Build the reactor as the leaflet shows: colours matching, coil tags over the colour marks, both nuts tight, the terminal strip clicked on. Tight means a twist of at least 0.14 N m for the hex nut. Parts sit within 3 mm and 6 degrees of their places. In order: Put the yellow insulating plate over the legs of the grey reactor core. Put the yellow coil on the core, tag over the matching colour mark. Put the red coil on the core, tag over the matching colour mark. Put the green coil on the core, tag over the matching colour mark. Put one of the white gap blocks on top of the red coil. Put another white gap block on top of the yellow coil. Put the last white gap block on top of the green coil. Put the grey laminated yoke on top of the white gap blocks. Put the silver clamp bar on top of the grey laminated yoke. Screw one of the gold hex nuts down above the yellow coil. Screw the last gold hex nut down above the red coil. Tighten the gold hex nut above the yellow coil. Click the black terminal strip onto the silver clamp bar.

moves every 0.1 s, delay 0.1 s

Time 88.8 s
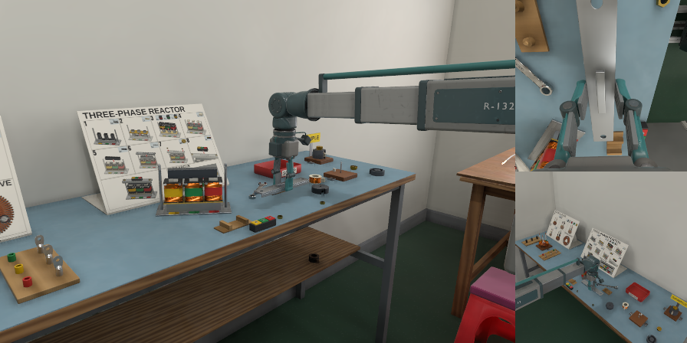C516 R520583512500600499570499428033e537523494

R481445497501510500500
R470444493500513500500
R461447491500515500500
R453456489500516500500
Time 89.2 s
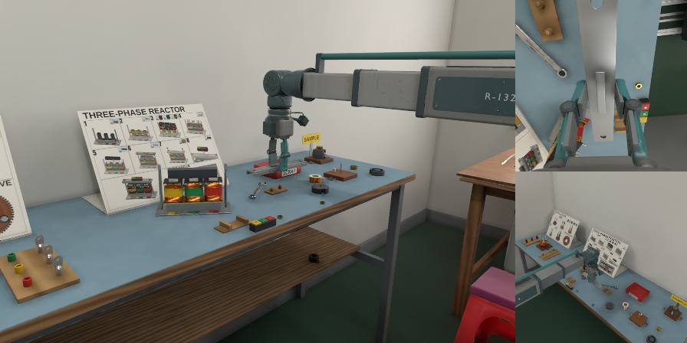C516 R514566511500600500561500421033e530508493

R446465488500517500500
R441474486500518500500
R437482484500518501500
R434490482500517501500
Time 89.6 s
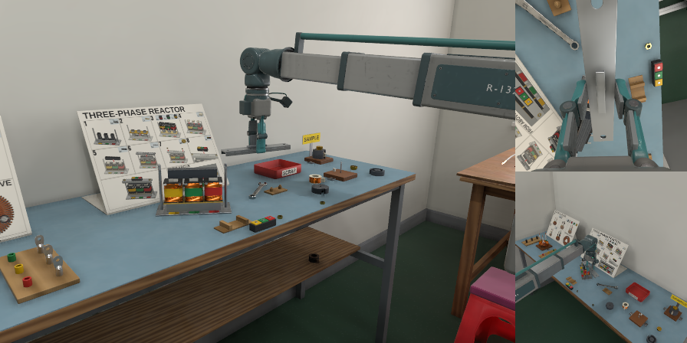C516 R496555507500600500544500410033e512500490

R433496482500517500500
R433502483500516500500
R435507484500514500500
R442513486500512501500
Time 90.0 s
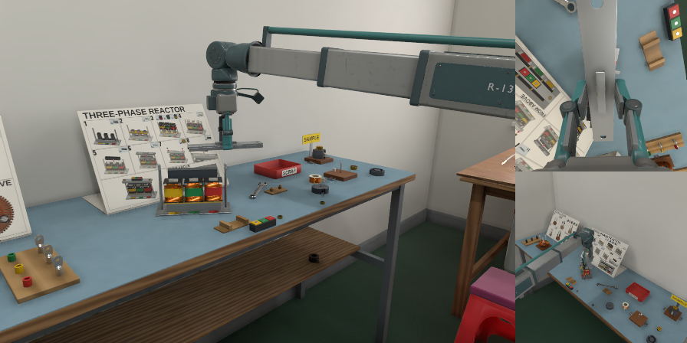C516 R475554502500600500526500404033e492499486

R451517488500509501500
R466522492500506501500
R480524496500504500500
R491519499
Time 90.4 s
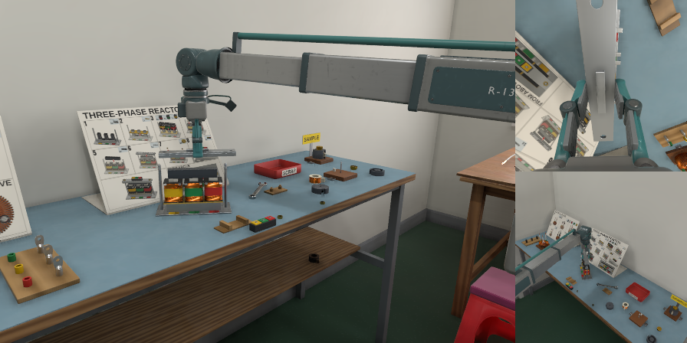C516 R459560498500600500517500401033e480505484

hold
hold
hold
hold
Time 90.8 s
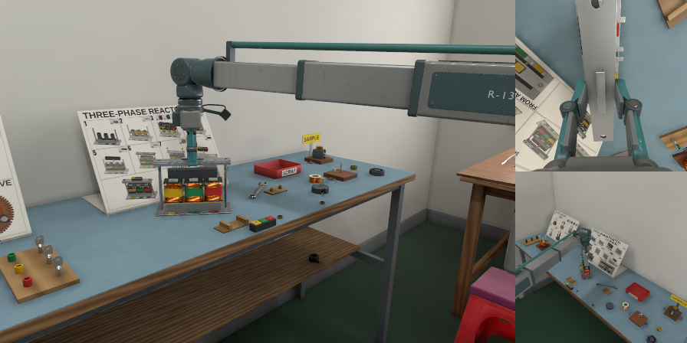C516 R458564498500600500515500401033e479508484

R500501501
R501504502500499501500
R501506502
R501508502
R501510501
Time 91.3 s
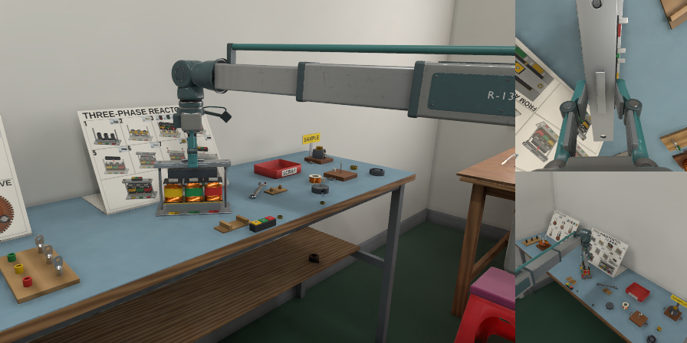C516 R458566499499600500516500401033e479510485

R501511501
R501509500
R501506500
hold
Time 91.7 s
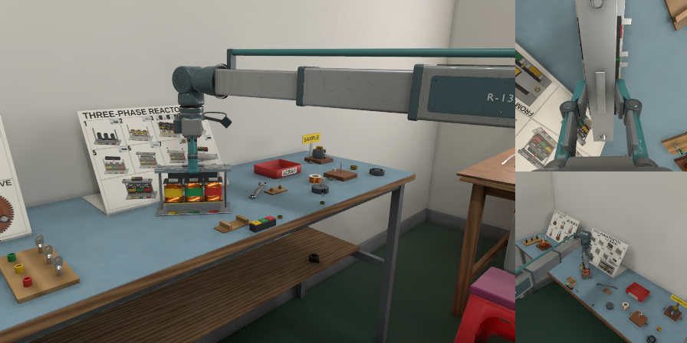C516 R458569499499600500516500401033e480512485

hold
hold
R501501500500500500514
hold
hold
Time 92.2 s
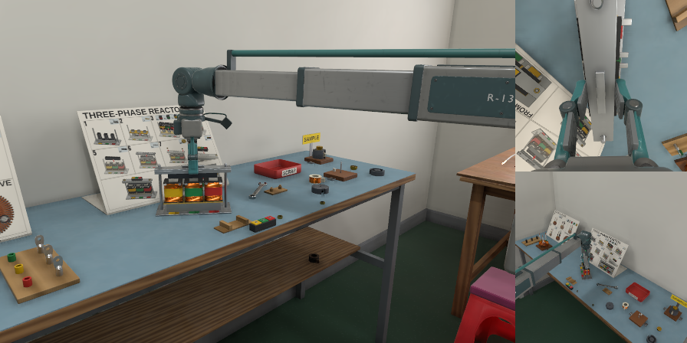C516 R458570499499600500516500401041e480513485

hold
hold
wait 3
R499486499
R501474499500500500492
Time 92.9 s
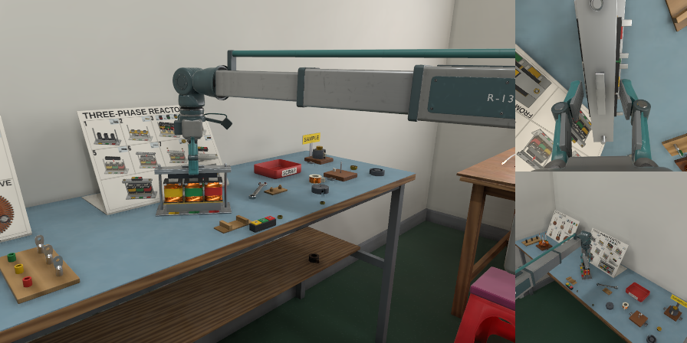C516 R458569499499600500516500401047e480512485

R518468502500497500500
R539472506500493500500
R557483510499489500500
R565492513499486500500
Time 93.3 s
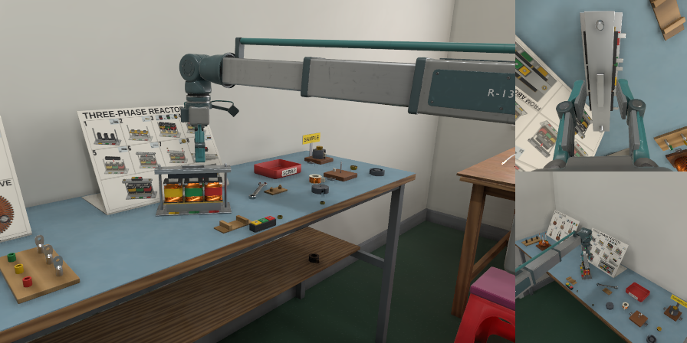C516 R468560500499600500522500402039e489504486

R568499514500484500500
R568504514500482499500
R568507513500481499500
R568510512500480499500
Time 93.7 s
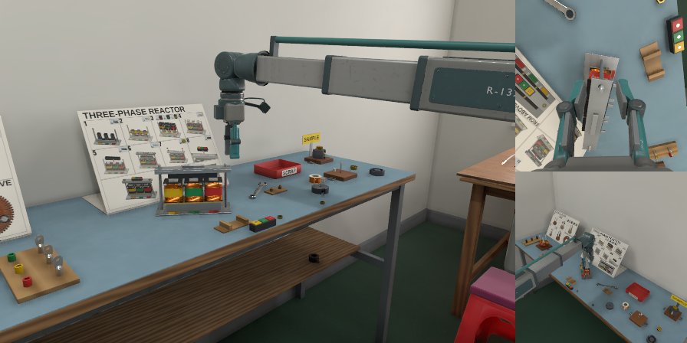C516 R490560505499600499541500409039e509505489

R567511511500479500500
R566511510500478500500
R565514510500478500500
R565518511501479499500
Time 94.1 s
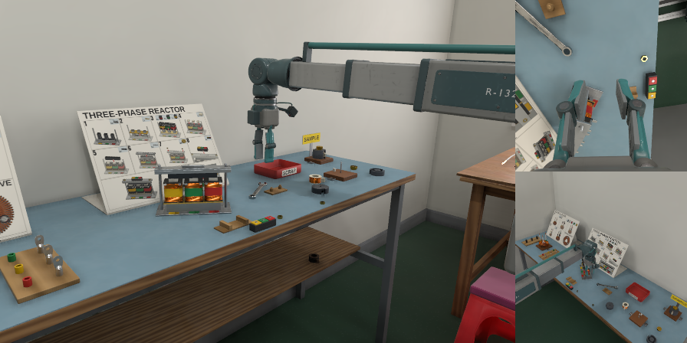C516 R512564508499600499561500421039e530508491

R565522511501479499500
R564525511500480499500
R563529510500481500500
R560532509500482500500
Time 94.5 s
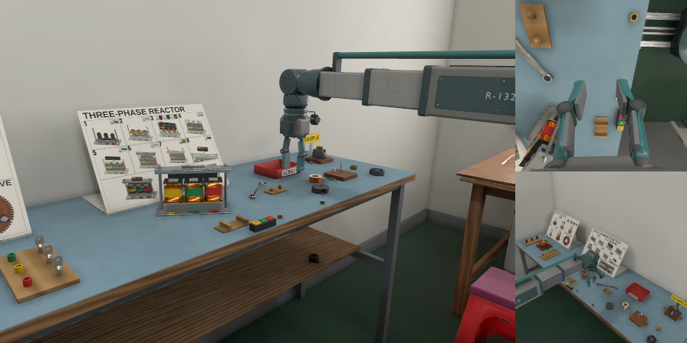C516 R532572512499600499578500437039e549515493

R553538507500484500500
R543540505500486499500
R531541503500490499500
R520536502501492500500
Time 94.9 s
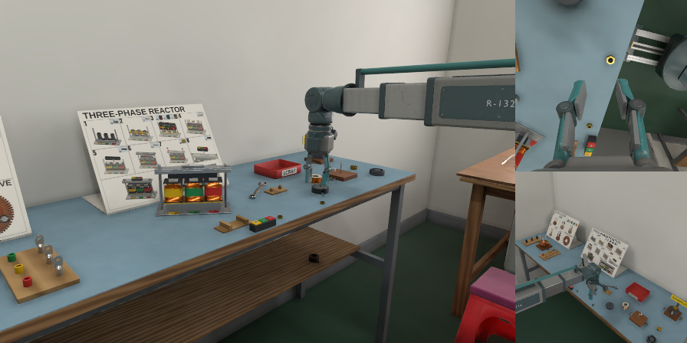C516 R548585514500600499587500451039e562526494

R511525501
hold
hold
hold
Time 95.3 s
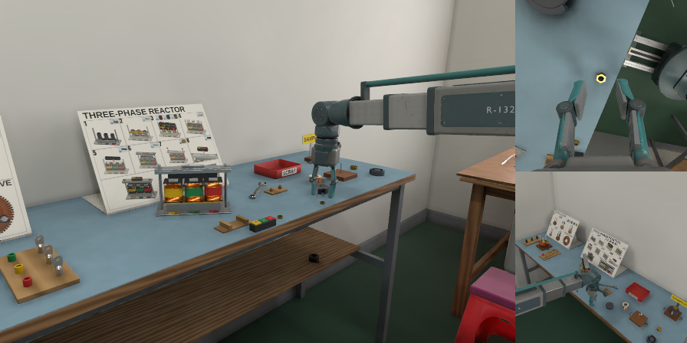C516 R550591514499600499589500454039e565531493

hold
R494491495
R486482489
R475477478500499500500
R466478469500498500500
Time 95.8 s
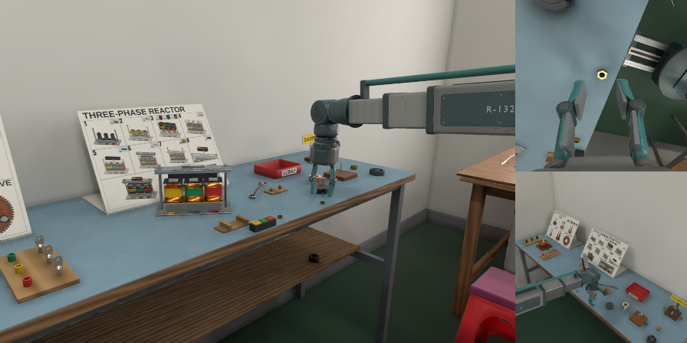C516 R548588512499600500589500454039e562527491

R459483462
R455487460500497500500
R453493459
R453500460499497500500
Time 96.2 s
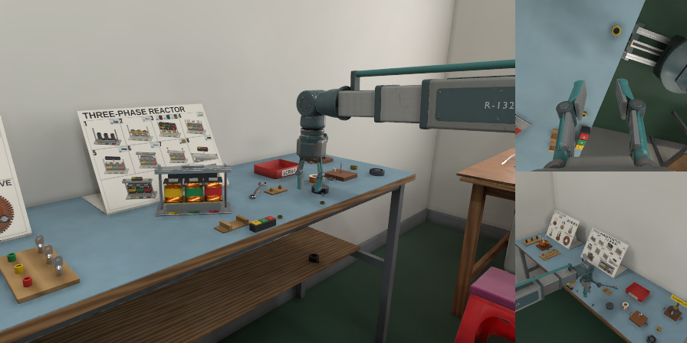C516 R535582500500600500590500457039e550523480

R456509462
R461516466499498500500
R471523475
R480525484500499500500
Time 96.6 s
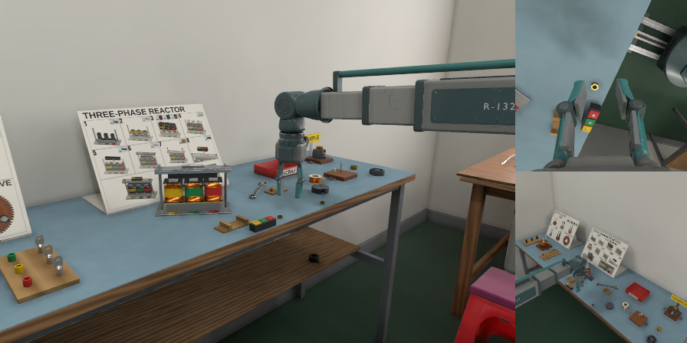C516 R521585488500600499591500459039e539527471

R489520492
hold
hold
R500501499
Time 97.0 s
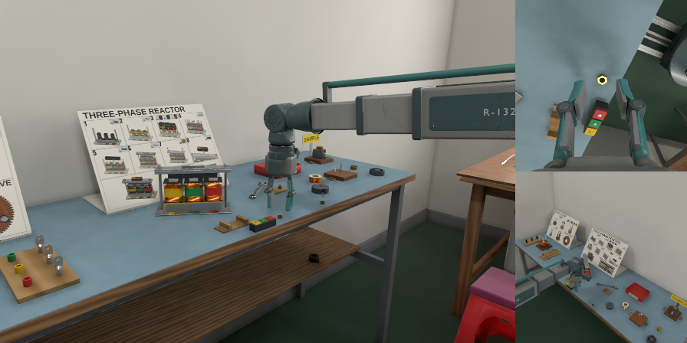C516 R517591485500600499591499459039e536531469

hold
hold
R501506499500499500500
R502511499500498500500
R503514499
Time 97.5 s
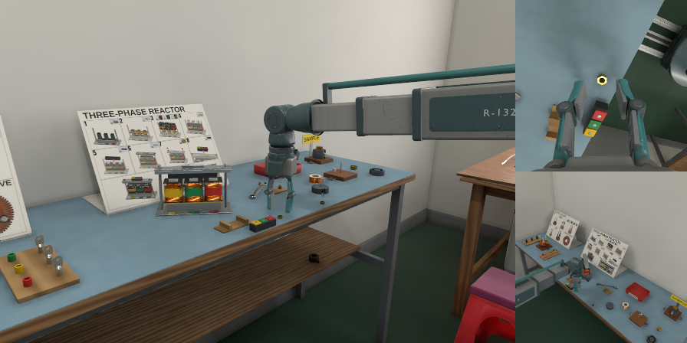C516 R517592485500600499592500460039e536532469

R502514500
R501511500
R500508500
R499504500
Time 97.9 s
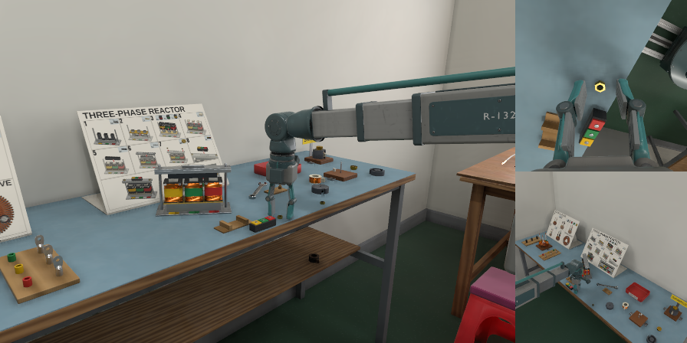C516 R518596485500600499592500461039e537535469

hold
hold
R500500500500500500461
hold
hold
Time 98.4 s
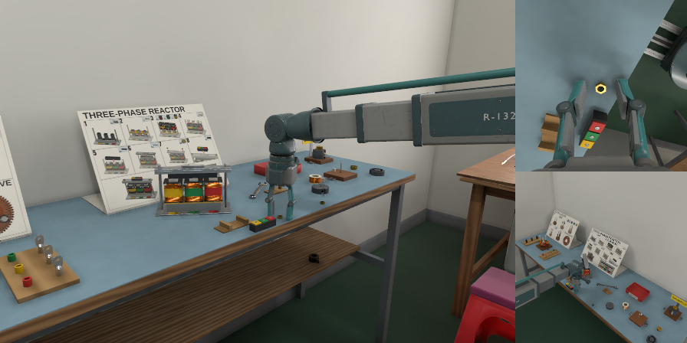C516 R518597485500600499592500461035e537536469

hold
hold
hold
hold
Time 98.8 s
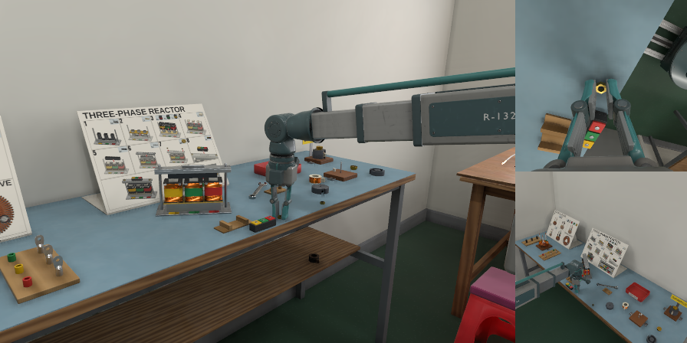C516 R518597485500600499592500461012e537536469

hold
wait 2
R500491500
R499480501
R499469501
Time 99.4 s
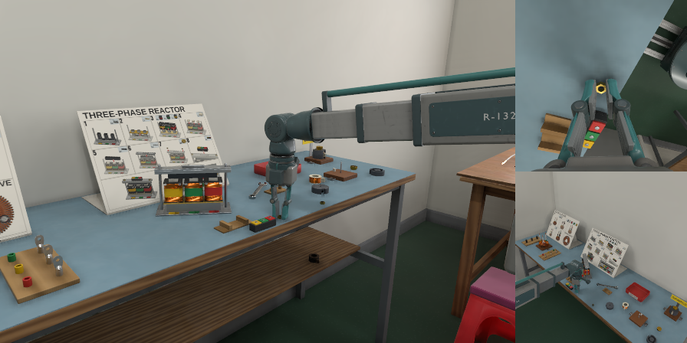C516 R518595485500600499592500461012e537534469

R500464501
R500472500
hold
R500494500
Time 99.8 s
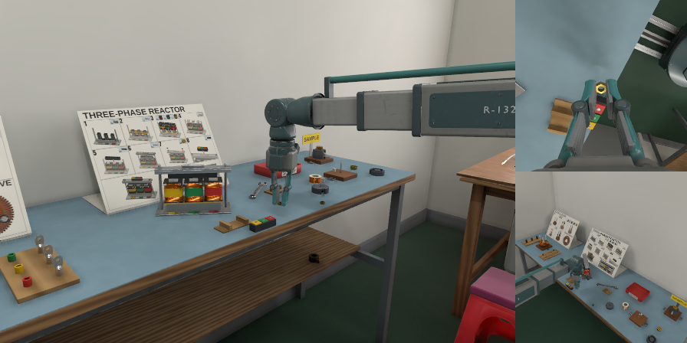C516 R518585485500600499592500461012e537526469

hold
hold
hold
R495487500500497500500
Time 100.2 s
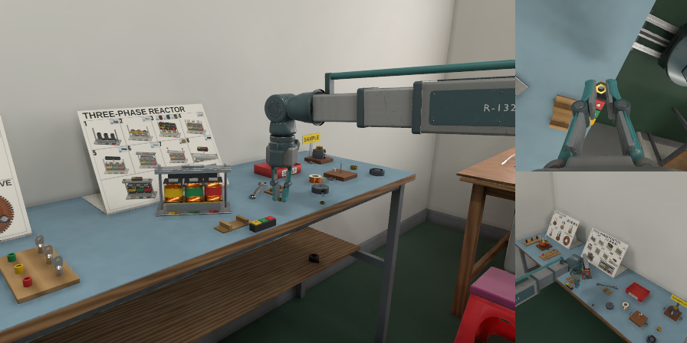C516 R518584485500600499592500461012e537525469

R489473501500493500500
R476461503500487500500
R463458506500483500500
R450461508500479500500
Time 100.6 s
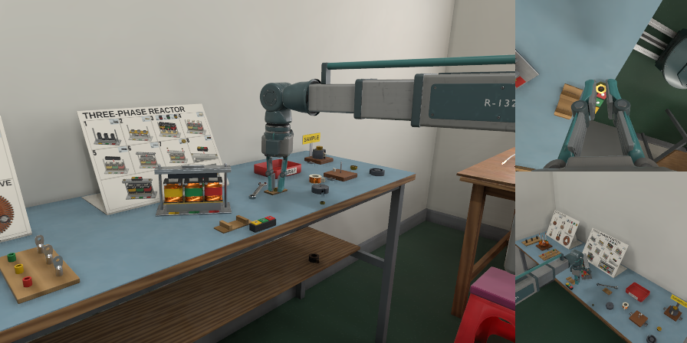C516 R511574486500600500596500472012e531517470

R443466509500477500500
R442472508500476500500
R443476507500476500500
R444481506500476500500
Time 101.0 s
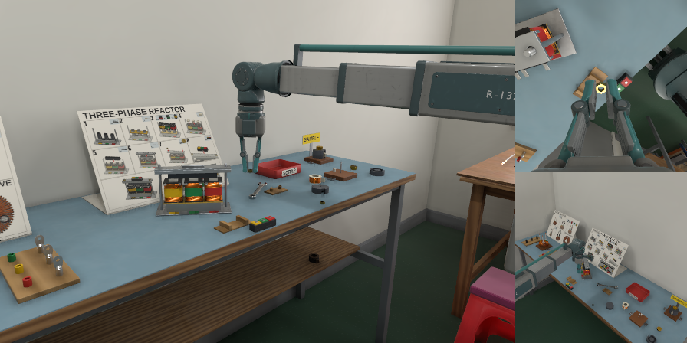C516 R493564489501600500600499498012e513508474

R444484506500475500500
R445487505499475500500
R444489503499475500500
R443490504500476501500
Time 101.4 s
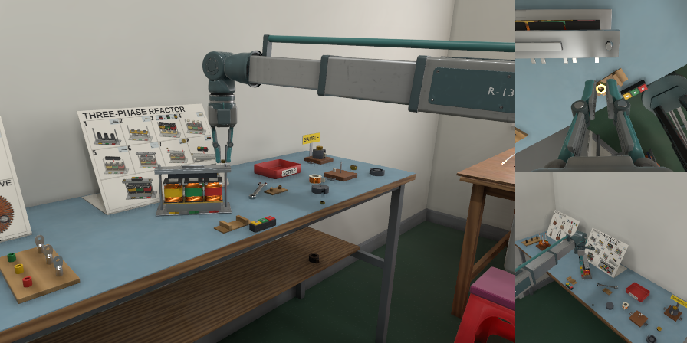C516 R475559490501600499597499526012e495504477

R440491506500476501500
R436492508500476501500
R434494508500477500500
R436498508500479500500
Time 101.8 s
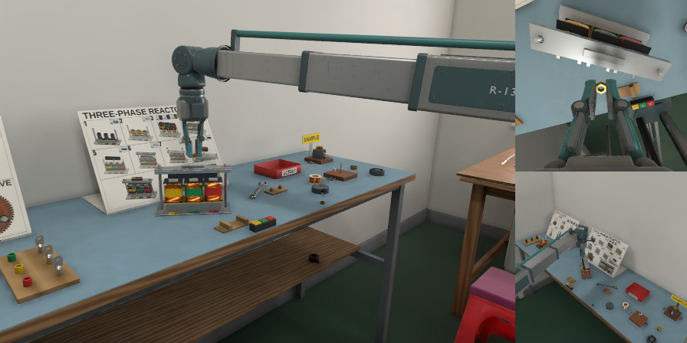C516 R455556493501600499586499551012e476501480

R443502508500482500500
R456509507500487500500
R469515506500492501500
R482513503500495501500
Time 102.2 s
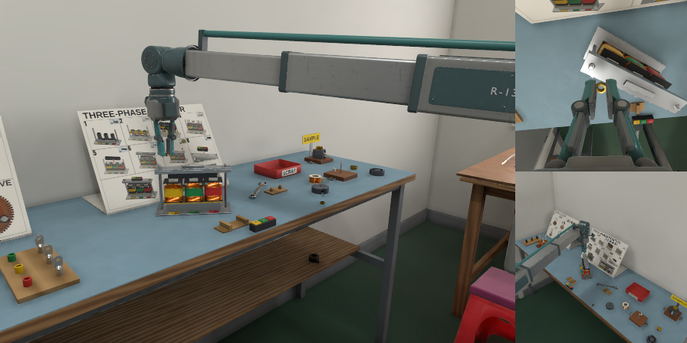C516 R439559495501600500576499565012e460503483

R491508501
hold
R499500500500500500500
R500500500
hold
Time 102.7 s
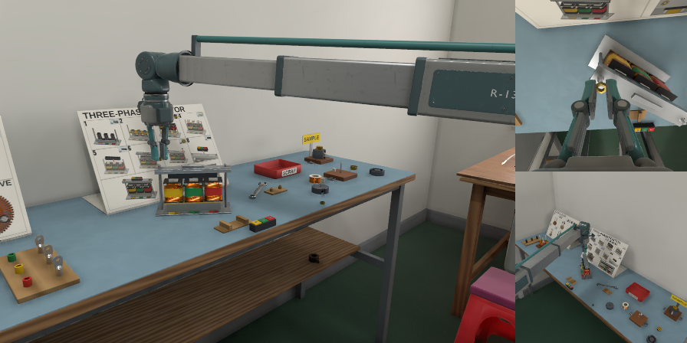C516 R436561495501600500575500566012e458505483

R500503500
R499508500
R499512500
R499513500
R499511500
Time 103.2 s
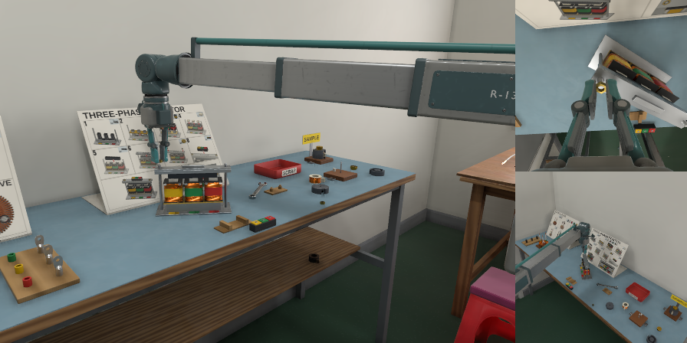C516 R436563495501600500575500566012e458507483

hold
hold
hold
R500502500500523500500
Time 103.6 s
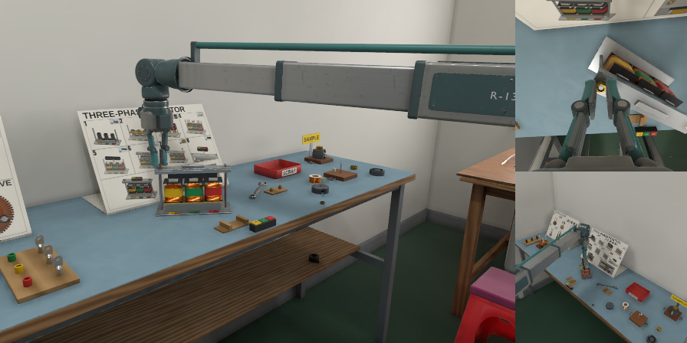C516 R436565495501600500575500566012e458509483

R500503500500546500500
R500503500500563500500
R499503500500570500500
R499503500500572500500
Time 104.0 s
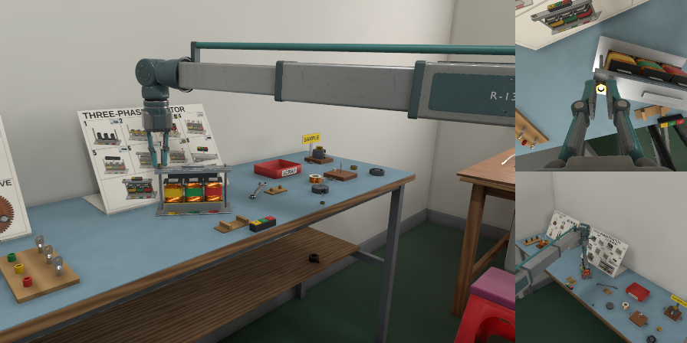C516 R436565495500600499597500525012e458509483

R499503500500573500500
R499503500500573500500
R500502500500574500500
R500502500500574500500
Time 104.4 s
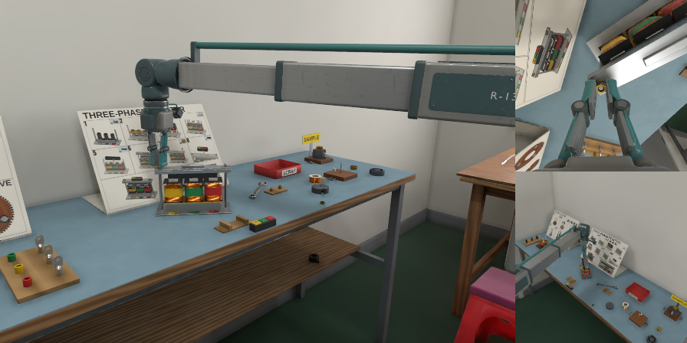C516 R436565495500600500585500447012e458509483

R500503500500574500500
R500502500500573500500
R500502500500573500500
R500502500500573500500
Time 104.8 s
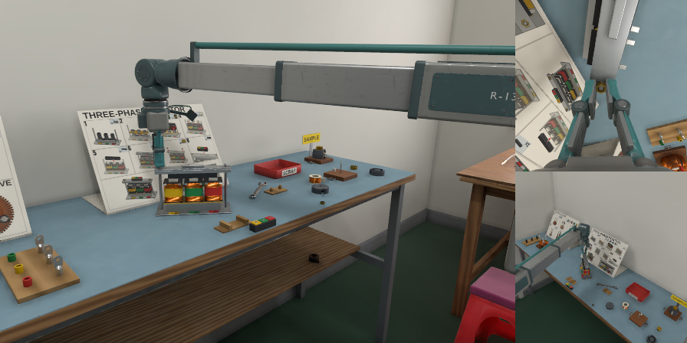C516 R436565495499600500519500402012e458509483

R500502501500574501500
R500502500500574501500
R500502500500574501500
R500502500500573500500
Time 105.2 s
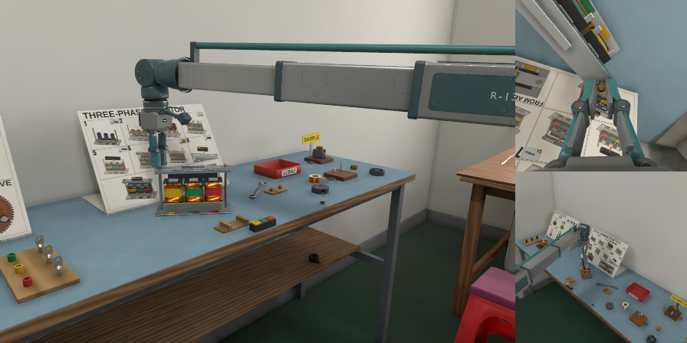C516 R436565495499600501441500419012e458509483

R500502500500573500500
R500502500500573500500
R500502500500574501500
R500502500500574501500
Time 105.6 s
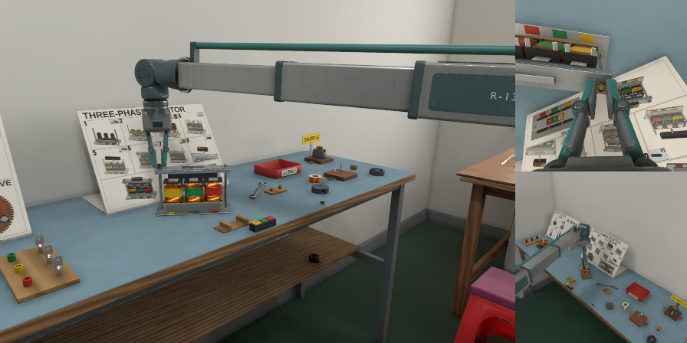C516 R436565495500600501401500487012e458509483

R500503500500574501500
R499503500500573501500
R499503500500573500500
R500503499500573500500
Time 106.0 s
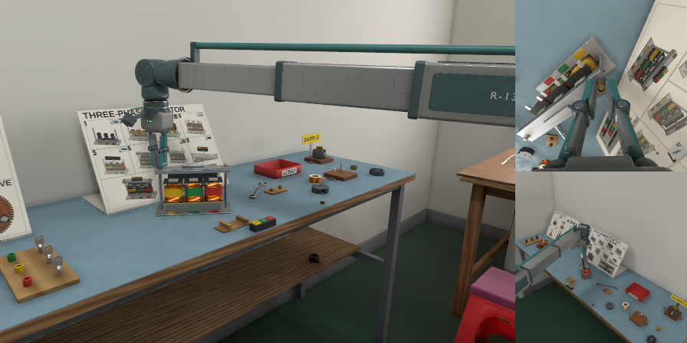C516 R436565495501600501423500564012e458509483

R500503499500573501500
R500503499500574501500
R499503499500570500500
R499502500500551500500
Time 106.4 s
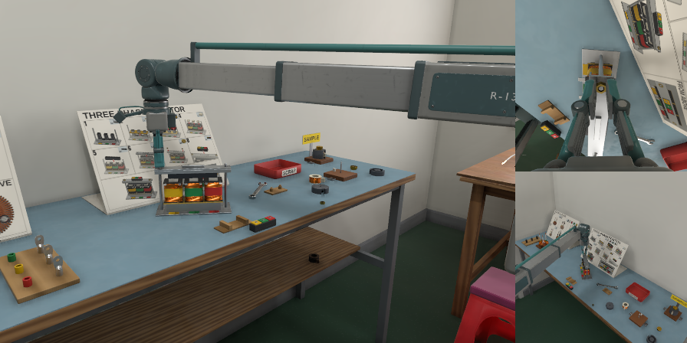C516 R436565495501600501493499600012e458509483

R499502500500529500514
R499502500500512500508
hold
hold
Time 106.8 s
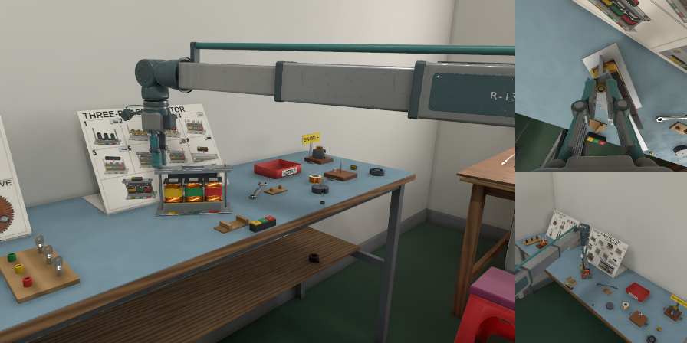C516 R436565495501600500527499596015e458509483

hold
hold
hold
hold
R500500500500478500500
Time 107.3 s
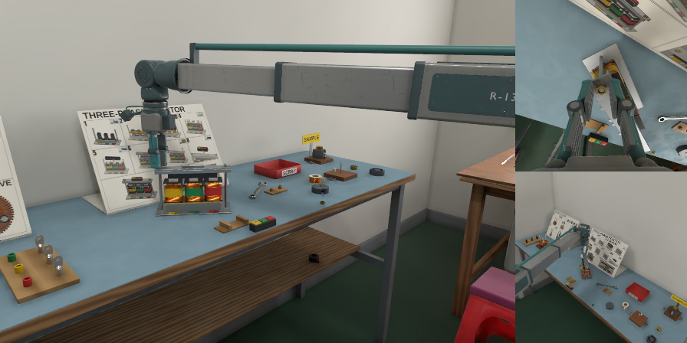C516 R436565495501600500528499596020e458509483

R500500500500455500500
R500500500500438500500
R500500500500431500500
R500500500500429500500
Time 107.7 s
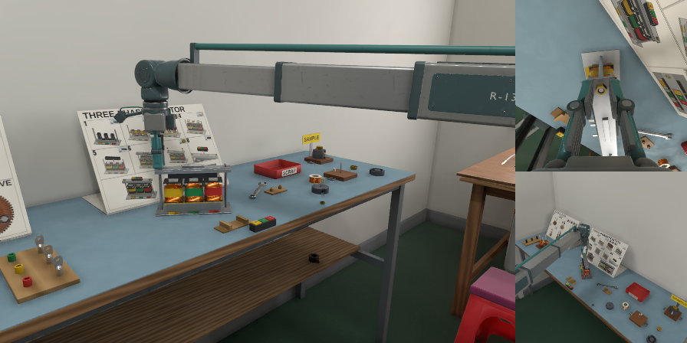C516 R436565495501600501471499596020e458509483

R500500500500429500500
R500500500500429500500
R500500500500428499500
R500500500500428499500
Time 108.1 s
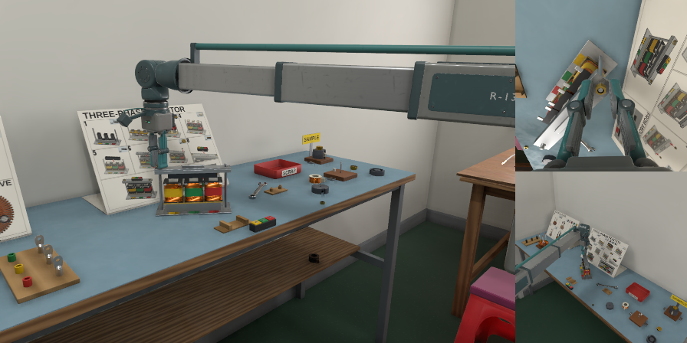C516 R436565495500600501411499546020e458509483

R500500500500428499500
R500500500500428500500
R500499500500428500500
R500499500500428500500
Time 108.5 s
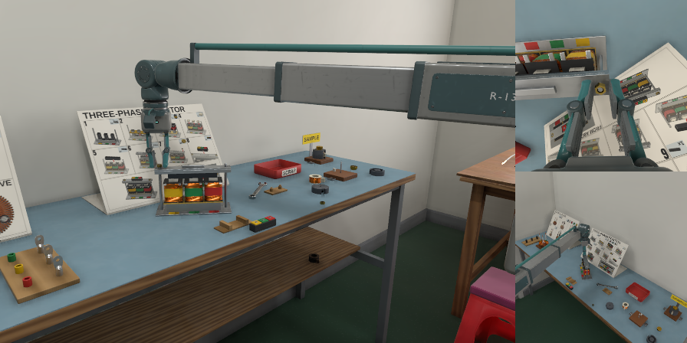C516 R436565495499600501405500468020e458509483

R500499500500428499500
R500500501500429499500
R500500501500429499500
R500500500500428500500
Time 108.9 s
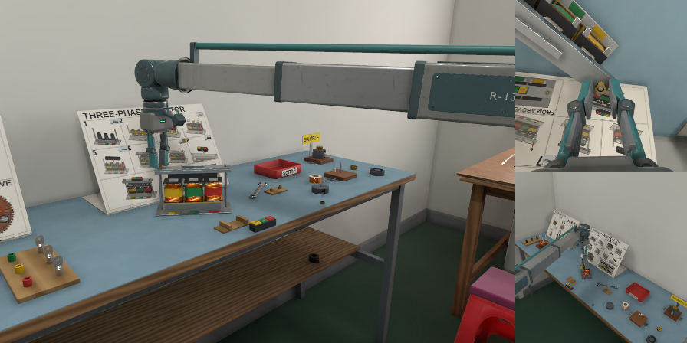C516 R436565496499600501457500409020e458509483

R500500500500428500500
R500500500500428500500
R500500500500428500500
R500500500500428500500
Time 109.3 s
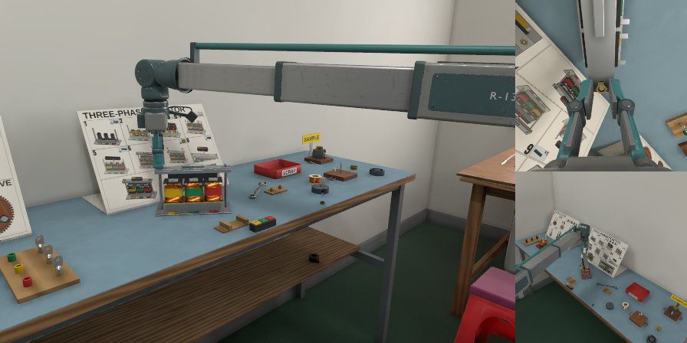C516 R436565495499600500536500407020e458509483

R501500500500428500500
R501500500500429500500
R501500500500429499500
R500500500500428499500
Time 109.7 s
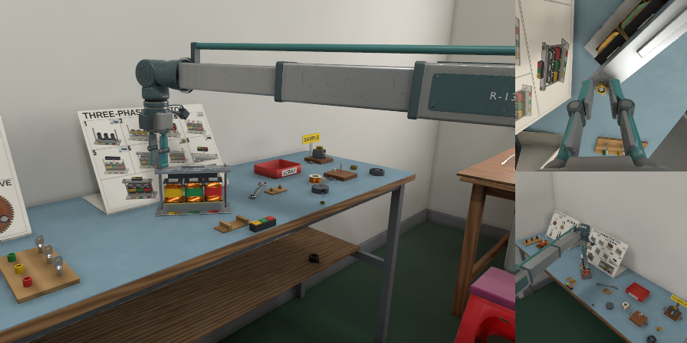C516 R436565495500600499592500461020e458509483

R500499500500432500500
R499499500500450500500
R500499500
hold
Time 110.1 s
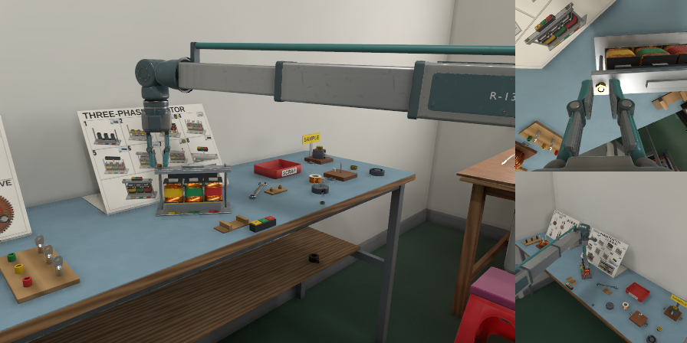C516 R436565495501600499598500521020e458509483

hold
hold
R500500500500500500480
hold
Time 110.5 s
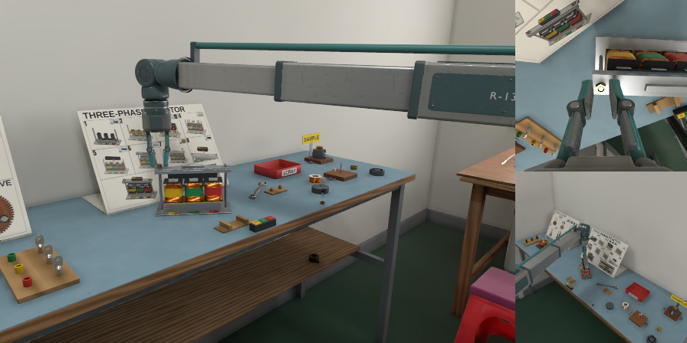C516 R436565495501600499597500524020e458509483

hold
hold
hold
hold
